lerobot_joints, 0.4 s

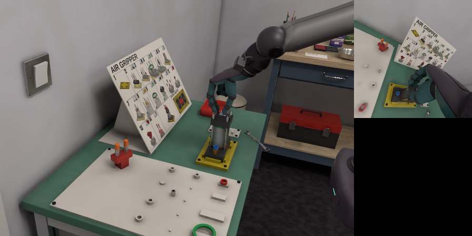R joints 7 1 15 114 -28 35 46, 491 20 185, -2 0 -100, 94 -34 -2, 14, tips 15 32 125, 23 61 126, 6 62 125, -10 40 66, -22 39 59. Torso joints 633. Base. Camera 344 881 588, 27 -85 -46, -94 -33 6
{"j1.pos": 6.9, "j2.pos": 1.3, "j3.pos": 14.5, "j4.pos": 113.8, "j5.pos": -28.4, "j6.pos": 35.4, "j7.pos": 46.2, "grip.pos": 15, "thumb_x.pos": 15.1, "thumb_y.pos": 32.3, "thumb_z.pos": 124.5, "index_x.pos": 23.5, "index_y.pos": 61.4, "index_z.pos": 125.5, "middle_x.pos": 6.0, "middle_y.pos": 61.6, "middle_z.pos": 125.5, "ring_x.pos": -9.9, "ring_y.pos": 40.3, "ring_z.pos": 66.0, "little_x.pos": -21.6, "little_y.pos": 39.2, "little_z.pos": 59.3, "t1.pos": 633.2, "forward.pos": 0.0, "left.pos": 0.0, "turn_left.pos": 0.0}

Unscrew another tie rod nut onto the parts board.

{"j1.pos": -2.0, "j2.pos": 10.2, "j3.pos": 15.8, "j4.pos": 104.5, "j5.pos": -43.1, "j6.pos": 68.6, "j7.pos": 102.4, "grip.pos": 15, "thumb_x.pos": 15.0, "thumb_y.pos": 31.8, "thumb_z.pos": 124.1, "index_x.pos": 23.4, "index_y.pos": 61.1, "index_z.pos": 125.6, "middle_x.pos": 6.3, "middle_y.pos": 61.9, "middle_z.pos": 125.4, "ring_x.pos": -9.9, "ring_y.pos": 40.3, "ring_z.pos": 66.4, "little_x.pos": -21.3, "little_y.pos": 39.4, "little_z.pos": 59.4, "t1.pos": 633.2, "forward.pos": 0.0, "left.pos": -0.1, "turn_left.pos": 0.0}
